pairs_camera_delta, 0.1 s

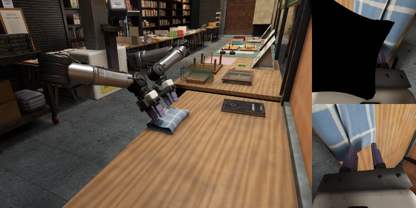R 8 50 891, 56 83 5, 68 -42 -59, 34. L 84 -14 1023, 49 87 -7, -68 43 60, 34. Camera 472, -3 -92 -40

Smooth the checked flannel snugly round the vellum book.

R: position x=+0 y=-4 z=-1 rotation rx=+1.9 ry=-1.4 rz=+3.1 | L: position x=+0 y=-2 z=-3 rotation rx=+2.5 ry=-1.3 rz=+2.9
